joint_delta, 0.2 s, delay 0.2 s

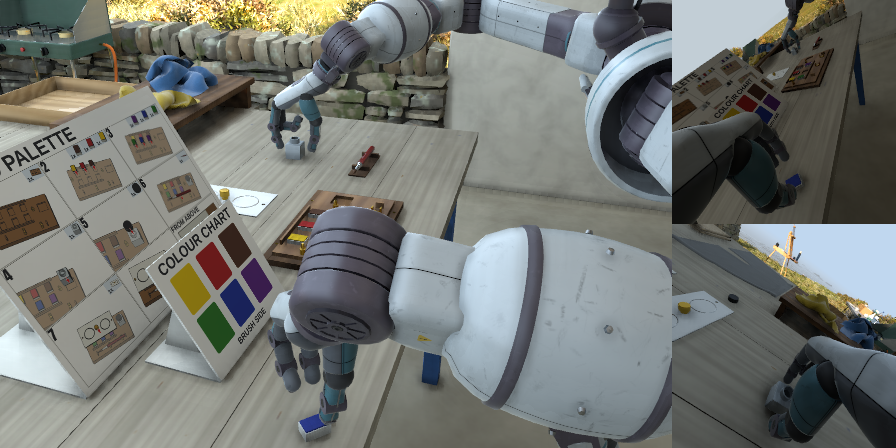R joints 132 44 -97 109 58 -71 71, 803 -114 35, 0 0 -100, 100 1 0, 37, tips 22 19 153, 22 97 155, 8 54 93. L joints -37 71 82 103 115 -75 -52, 487 656 62, 0 0 -100, -70 71 0, 39, tips 21 -28 153, 30 -88 154, 5 -88 154. Torso joints 270. Base. Camera 315 1128 540, 26 -84 -48, -96 -30 -1

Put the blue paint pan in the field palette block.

R498500499499498501500499t500500500i500500500m500500500 L500500500500500500500501t500499500i500500500m500500500
